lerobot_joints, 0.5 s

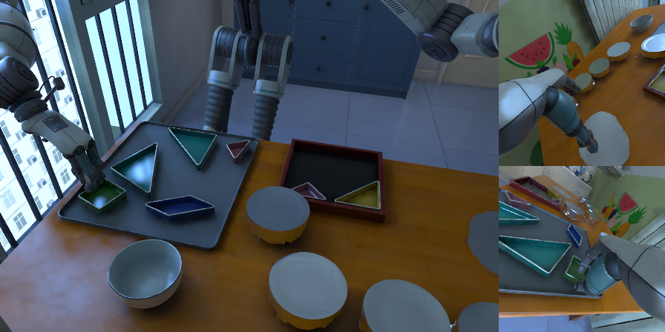R joints 73 50 -81 100 97 -38 -46, 622 -99 49, 2 15 -99, 20 97 15, 16, tips 22 40 153, 30 76 154, 6 76 154. L joints -1 48 54 98 73 -86 -34, 420 764 229, 0 0 -100, -98 18 0, 119, tips 21 13 152, 30 -130 154, 6 -130 154. Torso joints 505. Camera 1086 469 596, -74 -29 -62, -38 93 2
{"right_j1.pos": 73.5, "right_j2.pos": 50.3, "right_j3.pos": -80.5, "right_j4.pos": 99.9, "right_j5.pos": 96.6, "right_j6.pos": -38.4, "right_j7.pos": -46.4, "right_grip.pos": 13, "right_thumb_x.pos": 21.7, "right_thumb_y.pos": 39.6, "right_thumb_z.pos": 153.5, "right_index_x.pos": 30.3, "right_index_y.pos": 75.8, "right_index_z.pos": 154.4, "right_middle_x.pos": 5.9, "right_middle_y.pos": 76.0, "right_middle_z.pos": 154.4, "left_j1.pos": -1.0, "left_j2.pos": 48.2, "left_j3.pos": 53.6, "left_j4.pos": 98.1, "left_j5.pos": 72.7, "left_j6.pos": -85.8, "left_j7.pos": -34.2, "left_grip.pos": 100, "left_thumb_x.pos": 21.4, "left_thumb_y.pos": 13.5, "left_thumb_z.pos": 151.9, "left_index_x.pos": 29.9, "left_index_y.pos": -129.6, "left_index_z.pos": 153.6, "left_middle_x.pos": 5.8, "left_middle_y.pos": -130.1, "left_middle_z.pos": 154.5, "t1.pos": 505.4}

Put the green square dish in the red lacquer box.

{"right_j1.pos": 72.4, "right_j2.pos": 49.7, "right_j3.pos": -80.5, "right_j4.pos": 98.8, "right_j5.pos": 96.5, "right_j6.pos": -37.8, "right_j7.pos": -47.4, "right_grip.pos": 13, "right_thumb_x.pos": 21.4, "right_thumb_y.pos": 39.2, "right_thumb_z.pos": 153.5, "right_index_x.pos": 30.3, "right_index_y.pos": 75.0, "right_index_z.pos": 154.4, "right_middle_x.pos": 6.0, "right_middle_y.pos": 75.8, "right_middle_z.pos": 154.4, "left_j1.pos": -1.0, "left_j2.pos": 48.2, "left_j3.pos": 53.6, "left_j4.pos": 98.1, "left_j5.pos": 72.7, "left_j6.pos": -85.8, "left_j7.pos": -34.2, "left_grip.pos": 100, "left_thumb_x.pos": 21.4, "left_thumb_y.pos": 13.5, "left_thumb_z.pos": 151.9, "left_index_x.pos": 29.9, "left_index_y.pos": -129.6, "left_index_z.pos": 153.6, "left_middle_x.pos": 5.7, "left_middle_y.pos": -130.1, "left_middle_z.pos": 154.5, "t1.pos": 505.4}
